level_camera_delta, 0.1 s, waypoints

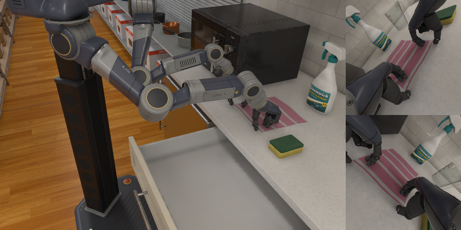R 325 626 871, 1 100 0, 87 -1 49, 31, tips 15 24 124, 23 70 125, 7 70 125, -10 40 66, -21 39 59. L 266 625 1032, 1 100 0, -98 1 19, 31, tips 15 -24 124, 24 -70 126, 6 -69 125, -10 -40 66, -22 -39 60. Camera 783, 0 55 83, 100 0 0

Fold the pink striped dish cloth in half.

R503497498500500500501t500500500i500500500m499500500r500500500l500500500 L502498502500500500499t499500500i499500500m500500500r500500500l500500499
